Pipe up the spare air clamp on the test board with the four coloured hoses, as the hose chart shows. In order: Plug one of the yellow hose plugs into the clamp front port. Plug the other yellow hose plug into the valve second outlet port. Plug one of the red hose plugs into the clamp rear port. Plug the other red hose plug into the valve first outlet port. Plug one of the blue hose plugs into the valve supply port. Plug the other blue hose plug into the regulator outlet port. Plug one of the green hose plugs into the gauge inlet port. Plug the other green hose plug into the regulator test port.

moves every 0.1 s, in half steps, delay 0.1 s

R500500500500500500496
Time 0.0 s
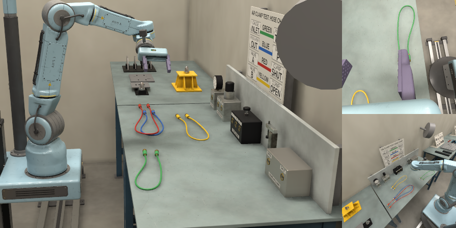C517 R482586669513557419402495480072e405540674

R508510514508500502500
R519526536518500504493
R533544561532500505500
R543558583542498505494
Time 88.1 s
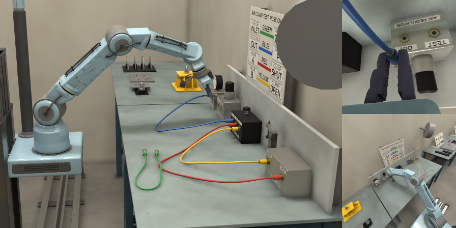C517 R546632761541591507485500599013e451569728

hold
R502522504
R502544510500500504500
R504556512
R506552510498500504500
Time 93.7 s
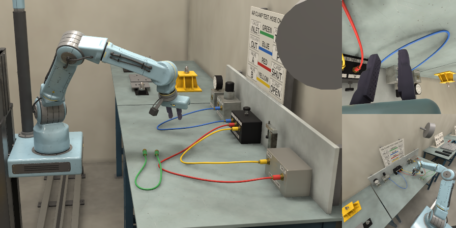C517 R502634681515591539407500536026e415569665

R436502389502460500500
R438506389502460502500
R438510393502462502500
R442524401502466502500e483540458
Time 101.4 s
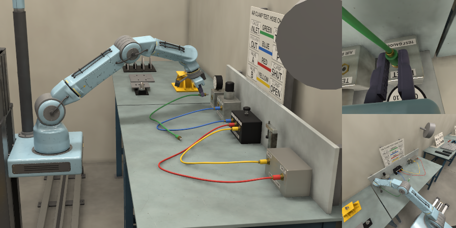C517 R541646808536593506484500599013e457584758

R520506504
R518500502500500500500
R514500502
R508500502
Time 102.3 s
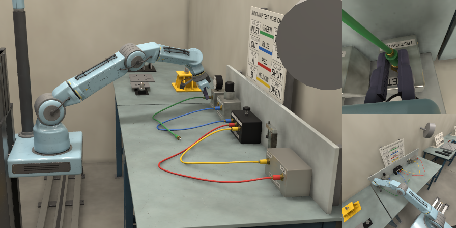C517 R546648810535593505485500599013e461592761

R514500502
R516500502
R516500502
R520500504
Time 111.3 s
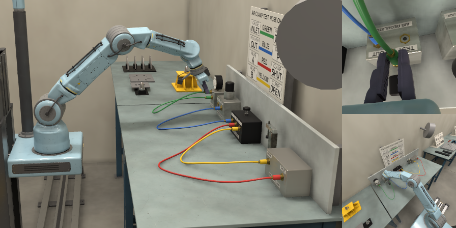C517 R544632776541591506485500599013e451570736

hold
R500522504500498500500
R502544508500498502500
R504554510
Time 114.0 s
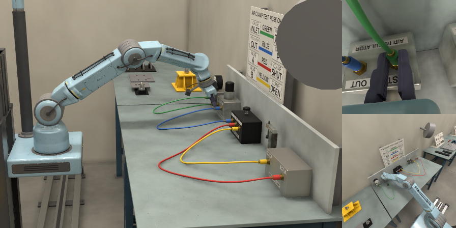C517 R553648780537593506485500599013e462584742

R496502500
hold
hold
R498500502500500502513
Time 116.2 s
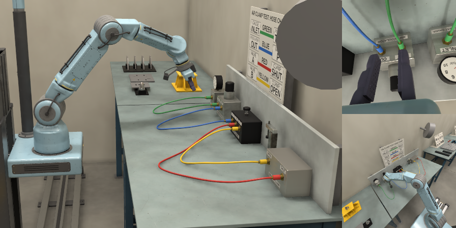C517 R528629777539592506484500599026e440560734

hold
hold
hold
hold
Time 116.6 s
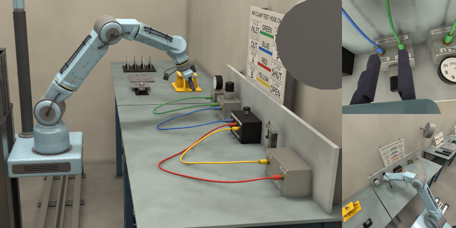C517 R528629777539592506484500599026e440560734

hold
hold
hold
hold
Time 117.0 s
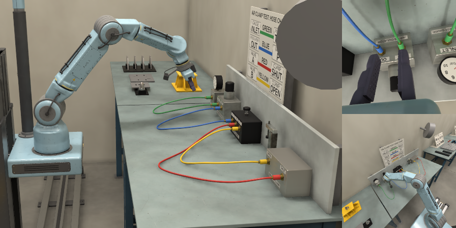C517 R528629777539592506484500599026e440560734

done
